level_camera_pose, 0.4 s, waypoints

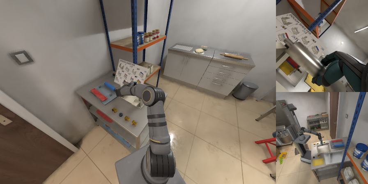R -40 541 669, 27 82 50, 49 -56 67, 37, tips 13 12 105, 18 62 105, 4 62 106. Base. Head -26 42. Camera 722, 0 67 74, 100 0 0
R490635417527582550549444567037t500500500i500500500m500500500 B500500500 E500500

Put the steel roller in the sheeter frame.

R490639417526582550549444567022t504537487i499480494m500490497
